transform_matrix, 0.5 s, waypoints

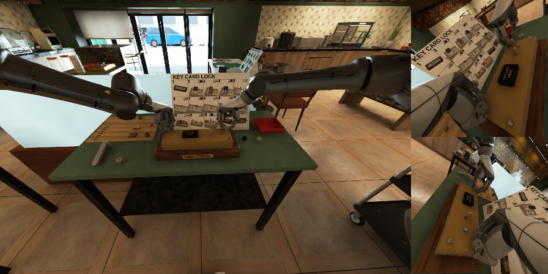R 657 -134 95, 1 -1 -100, 41 91 0, 15, tips 16 35 134, 26 66 135, 6 66 135, -11 46 61. L 660 140 94, -1 1 -100, -79 61 1, 16, tips 16 -33 134, 26 -66 135, 6 -64 136, -11 -47 60. Base. Camera 141 -6 444, 79 -4 -62, -6 -100 0
right matrix: -0.914 0.407 0.010 0.657 0.407 0.914 -0.006 -0.134 -0.011 -0.002 -1.000 0.095; gripper: 0.015; thumb: 0.016 0.035 0.134; index: 0.026 0.066 0.135; middle: 0.006 0.066 0.135; ring: -0.011 0.046 0.061
left matrix: -0.608 -0.794 -0.007 0.660 -0.794 0.608 0.006 0.140 0.000 0.009 -1.000 0.094; gripper: 0.016; thumb: 0.016 -0.033 0.134; index: 0.026 -0.066 0.135; middle: 0.006 -0.064 0.136; ring: -0.011 -0.047 0.060
base: 0.000 0.000 0.000

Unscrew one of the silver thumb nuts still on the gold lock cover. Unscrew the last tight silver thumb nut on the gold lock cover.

right matrix: -0.953 -0.304 0.002 0.657 -0.304 0.953 -0.003 -0.132 -0.001 -0.004 -1.000 0.095; gripper: 0.001; thumb: 0.016 0.055 0.127; index: 0.024 0.054 0.131; middle: 0.006 0.056 0.131; ring: -0.011 0.047 0.061
left matrix: 0.066 -0.998 -0.002 0.660 -0.998 -0.066 0.001 0.140 -0.001 0.002 -1.000 0.094; gripper: 0.001; thumb: 0.017 -0.055 0.127; index: 0.024 -0.056 0.131; middle: 0.006 -0.054 0.131
